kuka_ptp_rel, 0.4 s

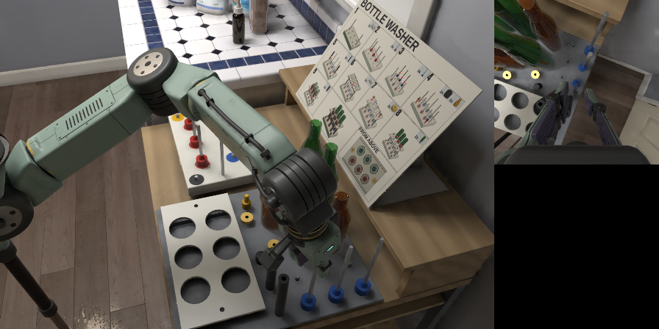R joints -19 113 85 91 -97 -96 -93, 742 -236 981, 25 10 -96, 36 -93 0, 28. Torso joints 615. Base. Camera 526 -566 1582, 20 68 -70, 96 -27 1

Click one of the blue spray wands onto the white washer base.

PTP_REL {A1 -0.08, A2 -3.11, A3 2.79, A4 0.72, A5 3.17, A6 2.75, A7 -0.19}
